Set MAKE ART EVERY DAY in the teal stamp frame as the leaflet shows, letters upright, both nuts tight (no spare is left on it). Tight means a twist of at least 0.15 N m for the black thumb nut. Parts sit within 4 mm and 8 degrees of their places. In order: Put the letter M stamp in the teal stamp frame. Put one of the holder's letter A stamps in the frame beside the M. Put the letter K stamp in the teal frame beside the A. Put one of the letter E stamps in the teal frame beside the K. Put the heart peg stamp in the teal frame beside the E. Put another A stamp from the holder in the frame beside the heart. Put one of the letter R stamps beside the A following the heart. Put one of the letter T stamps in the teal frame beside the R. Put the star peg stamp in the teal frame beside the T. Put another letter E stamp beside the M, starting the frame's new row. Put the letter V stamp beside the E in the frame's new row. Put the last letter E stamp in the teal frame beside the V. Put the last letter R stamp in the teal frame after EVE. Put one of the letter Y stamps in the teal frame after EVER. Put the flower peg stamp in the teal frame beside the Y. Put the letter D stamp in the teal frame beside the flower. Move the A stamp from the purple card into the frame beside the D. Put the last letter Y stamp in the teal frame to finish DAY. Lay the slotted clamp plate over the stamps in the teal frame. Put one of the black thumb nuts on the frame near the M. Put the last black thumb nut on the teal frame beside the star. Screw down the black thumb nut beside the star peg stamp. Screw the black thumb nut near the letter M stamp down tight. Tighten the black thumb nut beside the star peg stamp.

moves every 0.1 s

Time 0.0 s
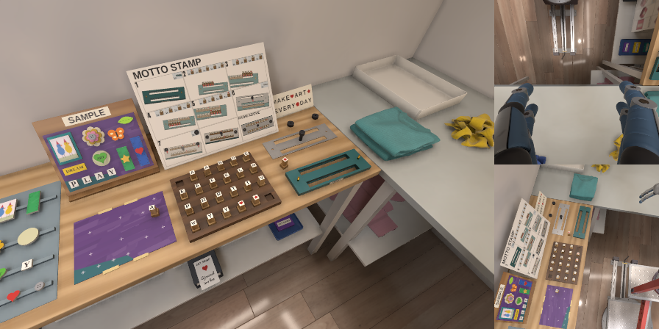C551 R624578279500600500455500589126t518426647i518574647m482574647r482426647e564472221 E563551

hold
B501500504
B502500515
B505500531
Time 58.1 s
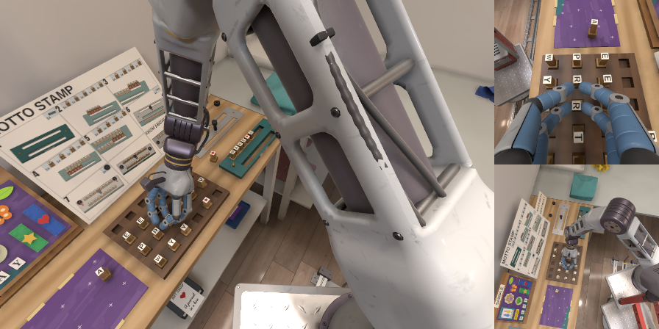C553 R450635311471582451414500551004t518490647i518511647m482514647r482486647e498501307 E502552

Rt500505500i500495500r500500499
Rt500502500i500497500m500497499r500502500
Rt500503498i500494497m500491497r500509498
Rt500509495i500486493m500483493r500517494
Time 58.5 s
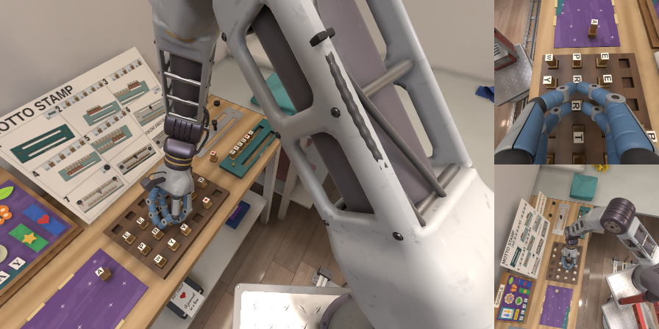C553 R450635311471582451414500551000t518494647i518507647m482513647r482486647e498501307 E502552

R500498500t500514492i500478487m500475488r500525488
R500489499t500515492i500478487m500474487r500525487
R501479499t500514492
R503470503m500475487
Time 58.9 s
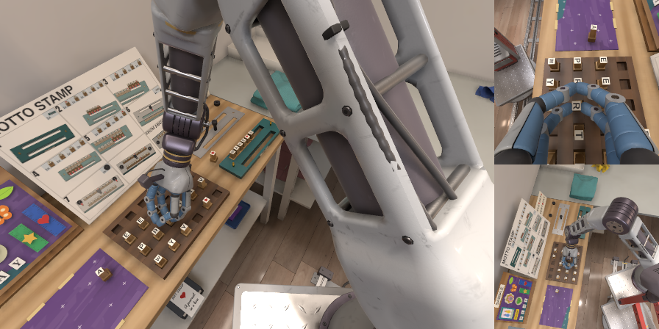C553 R450631311471582451414500551000t518495645i518505645m482512647r482488646e499498305 E502552

R506467509
R515473520
R523484532500501500500
R528494542
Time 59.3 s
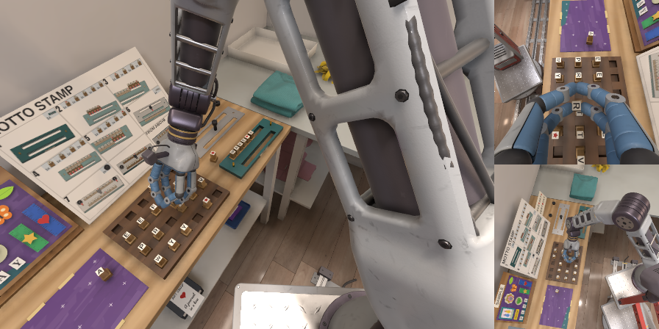C553 R456620319470582451415500552000t518495645i518505645m482512647r482488646e507492304 E502552

R530500546
R531502548499500500500
R532501548500501500500
R532501549500501500500
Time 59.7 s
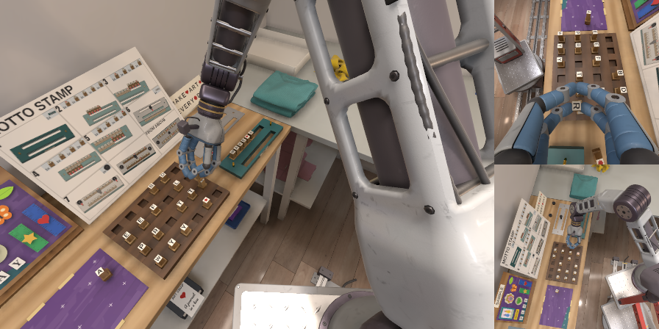C553 R469620339469582451415500553000t518495645i518505645m482512647r482488646e515497314 E502552

R532500549
R531500548500501500500
R530499547
R530499546
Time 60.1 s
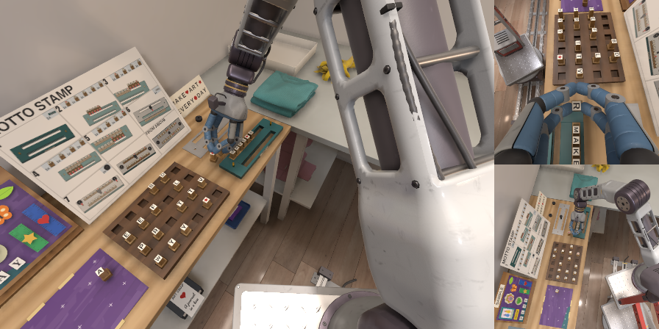C553 R482619359469582451416500554000t518495645i518505645m482512647r482488646e523504324 E502552

R531499546
R533500545500501499500
R534502544
R533503543501501500500
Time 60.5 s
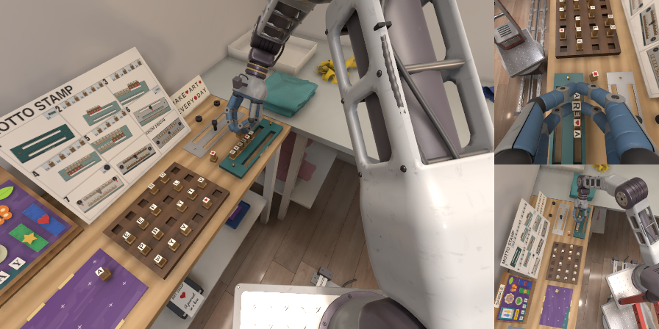C553 R495619378469582451416501555000t518495645i518505645m482512647r482488646e531513333 E502552

R530505541
R522513531
R514523520500501500500
R505525510
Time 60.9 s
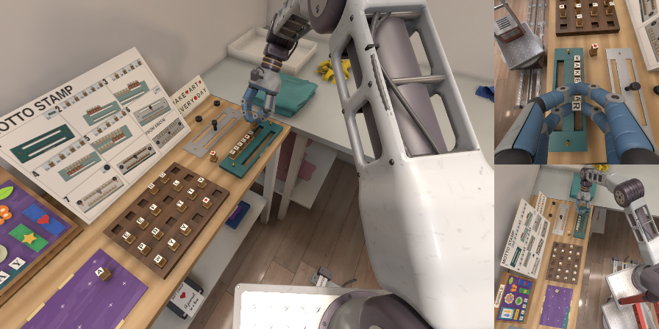C553 R505625391468582452417500556000t518495645i518505645m482512647r482488646e536525341 E502552

R501521504
R498512500
R499504500
hold
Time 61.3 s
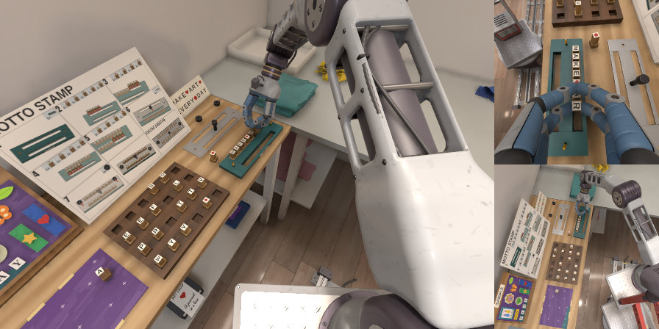C553 R505630392468582452417500556000t518495645i518505645m482512647r482488646e536529343 E502552

hold
R500503500500500498500
R500506500500500497500
R499508500
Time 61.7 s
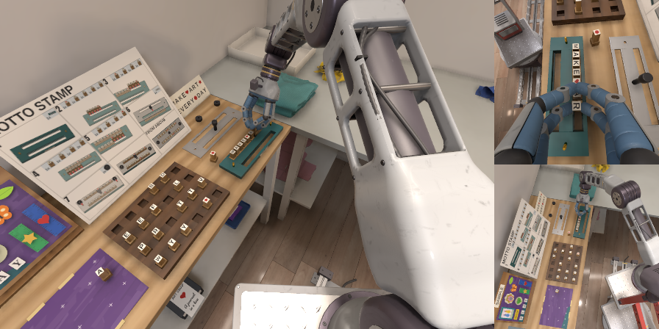C553 R505632392470583452417502556000t518495645i518505645m482512647r482488646e535530343 E502552

R499508500
R499508500
R499507499i500480488
R498506499t500509495i500485492m500481491r500519491
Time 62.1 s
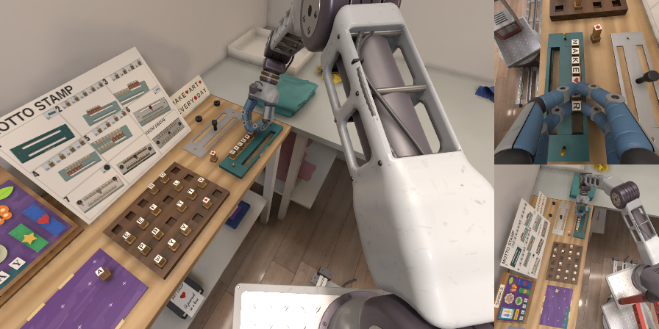C553 R505635392470583452417502556000t518495645i518505645m482512647r482488646e535532343 E502552

R498505498t500500499i500497498m500491497r500509497
Rt500494501i500505501m500499500r500502500
Ri500506501r500501500
R500500500t500496501
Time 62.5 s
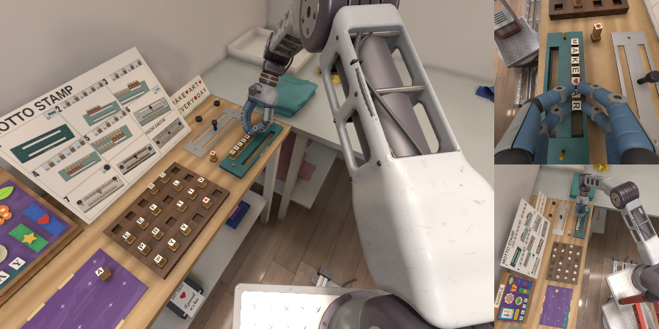C553 R504636392470583452417502556004t518490646i518510646m482513648r482486647e535532344 E502552

Rr500503499
Rt500497501i500503501m500499499r500502499
R500501500t500494500i500506500m500503498r500498499
Rt500494500i500507500m500505498r500496499
R500501500i500505500m500505499r500495499
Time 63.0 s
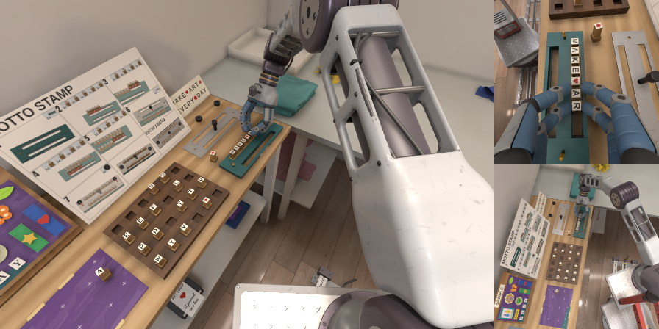C553 R504636392470583452417502556015t518484647i518515646m482515646r482485647e535532344 E502552

R500500500t500498500m500503500r500497500
R500497500m500501501
R500491500t500498500i500502500m500502501r500498500
R500481500t500497500i500503500m500503500r500497500
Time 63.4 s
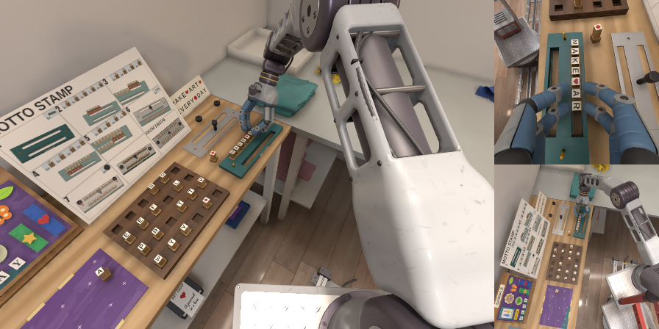C553 R504635392470583453417502556020t518482647i518518647m482519646r482482646e535531343 E502552

R500473499t500497500i500503500m500502500
R495474492
R489479483
R481488472
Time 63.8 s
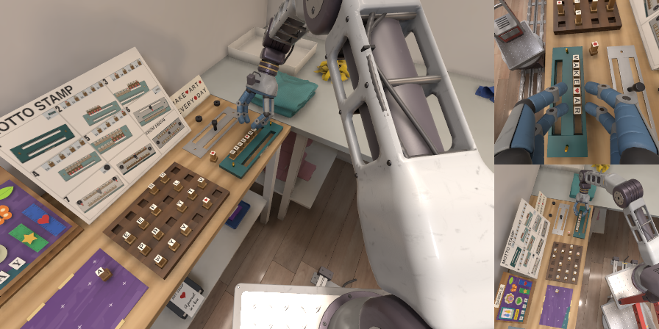C553 R502625388470583453417502556026t518479647i518521647m482521646r482479646e534523339 E502552

R475496464500499500500
R470501458
R467501456500499501500
R468502456500498501500
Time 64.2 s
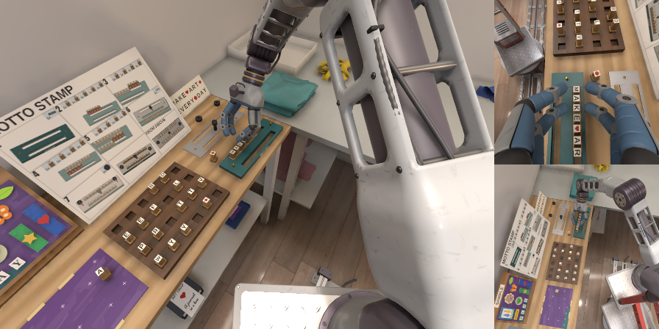C553 R490624372470583453416501555026t518479647i518521647m482521646r482479646e527512331 E502552

R469504457
R468503457
R467502457499499501500
R468500457
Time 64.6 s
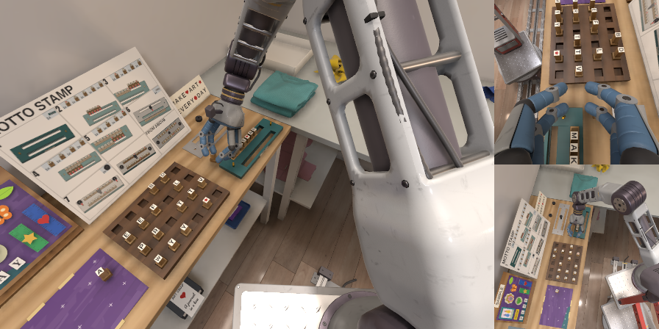C553 R477625354470582452415501553026t518479647i518521647m482521646r482479646e519505323 E502552

R469498457500499501500
R471498458500499501500
R474500462
R481501471499499500500
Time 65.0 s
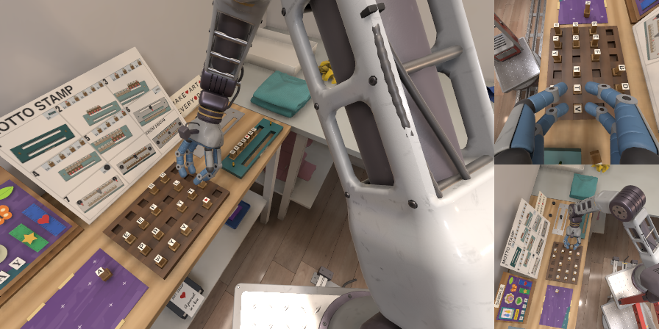C553 R465625336470582451415500552026t518479647i518521647m482521646r482479646e512499315 E502552

R487500479
R494501490
hold
R500500500500500501500
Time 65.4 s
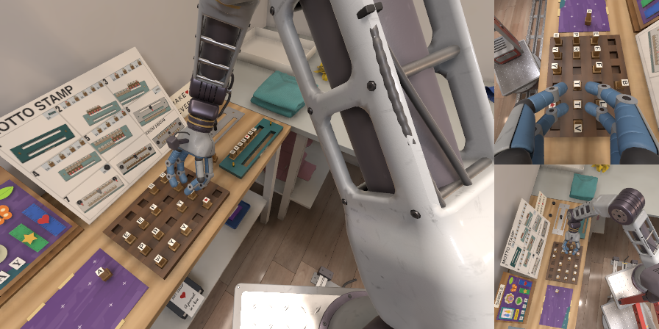C553 R461625331471582451414501552026t518479647i518521647m482521646r482479646e509498313 E502552

hold
hold
R499506499
R498513498
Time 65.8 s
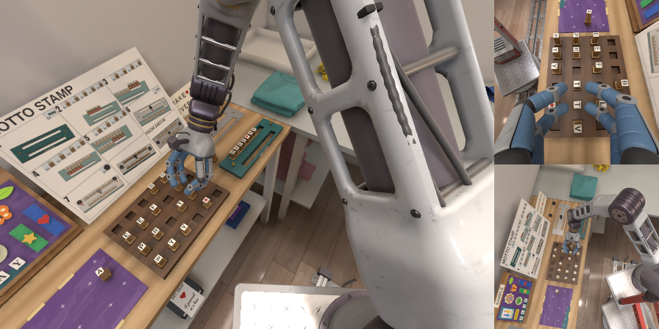C553 R461626330470582451414500552026t518479647i518521647m482521646r482479646e509499313 E502552

R498517498
R499517499t500502500i500498500m500499500r500501500
R499515500t500505500i500495500m500495500r500504500
R499512499
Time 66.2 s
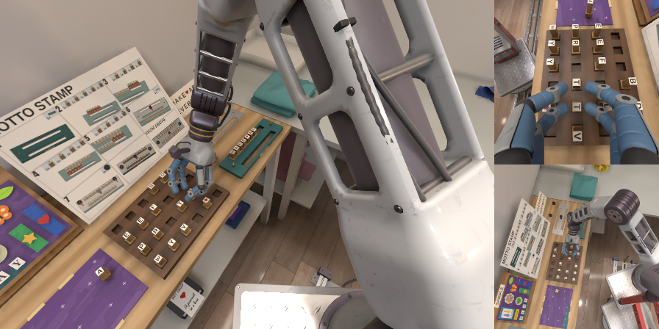C553 R461633330470582450414500552022t518481647i518519647m482519646r482480646e507503316 E502552

R500506499t500505500i500495500m500495500r500504500
Rt500505500i500495500m500495500r500505500
Rt500505500i500495500m500495500
Rt500505500i500495500m500495500r500505500
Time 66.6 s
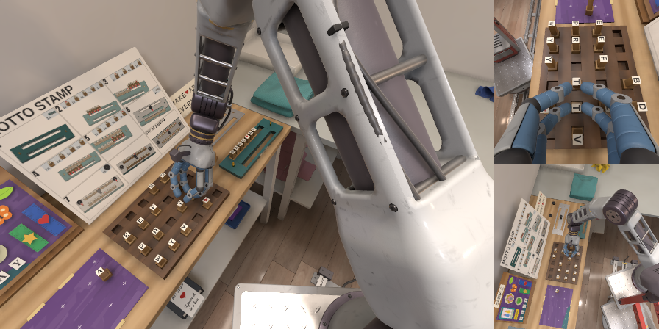C553 R461634329470582451414500552010t518487647i518513647m482514647r482485647e506504316 E502552

Rt500505500i500495500m500498500r500505500
Rt500505500i500495500m500501500r500500499
Rt500505500i500495500r500499500
Rt500501500i500499499m500497499r500502499
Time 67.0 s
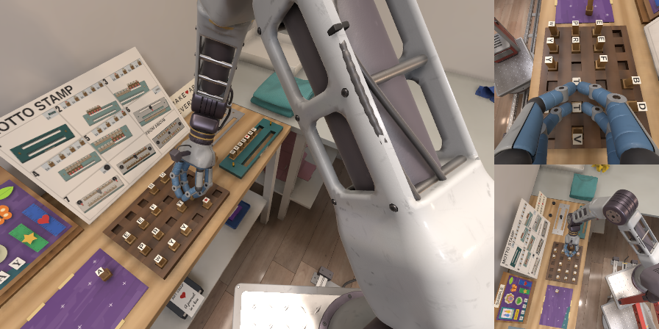C553 R461634330470582451414500552000t518493647i518508647m482514647r482485647e506504316 E502552

Rt500503498i500493497m500490497r500510497
Rt500509495i500485492m500482493r500518493
Rt500515492i500478488m500475488r500525488
Rt500515492i500478488m500475487r500525488
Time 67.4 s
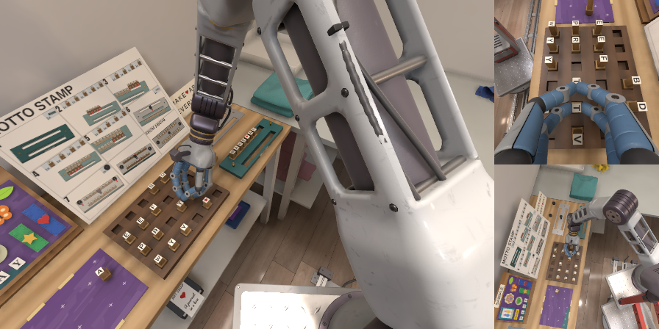C553 R461634329470582451414500552000t518495646i518505645m482512647r482488646e506504316 E502552

R500498500t500514492i500479488m500475487
R500490500
R501480500
R503469503
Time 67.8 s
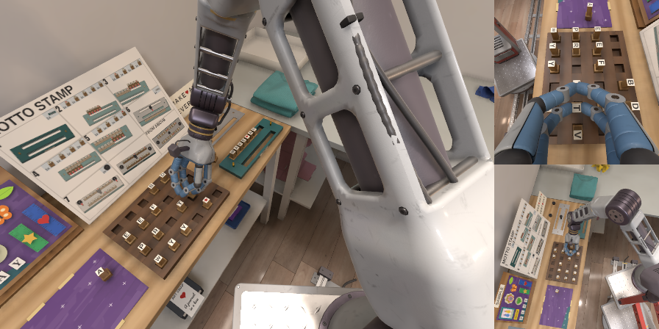C553 R461629330470582451414500552000t518495645i518505645m482512647r482488646e507501314 E502552

R506467509
R513475520
R520487530
R528496539500501500500
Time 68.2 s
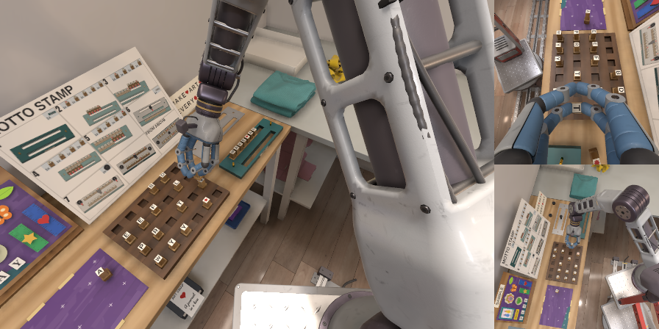C553 R467620339470582451414500552000t518495645i518505645m482512647r482488646e513497313 E502552

R531499544
R532500546
R530500545500501499500
R529500545
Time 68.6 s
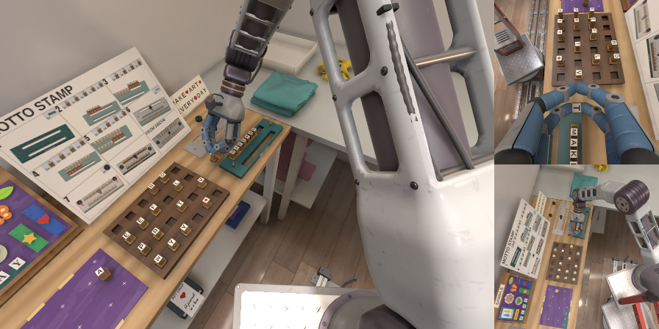C553 R480620358470582451415500553000t518495645i518505645m482512647r482488646e521503322 E502552

R528500544500501500500
R530500544
R532500543500501500500
R532500542
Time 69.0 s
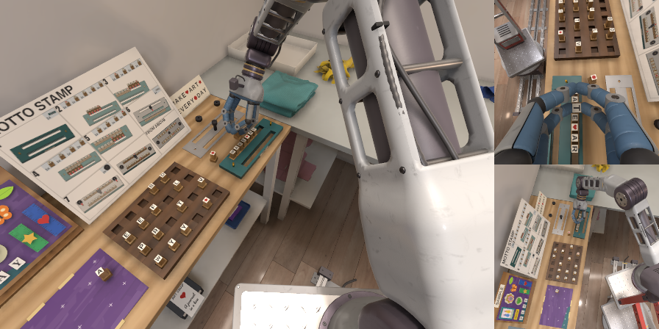C553 R493619377469582451416500554000t518495645i518505645m482512647r482488646e529511331 E502552

R531500541500501500500
R530501540
R527506537501501500500
R519516527
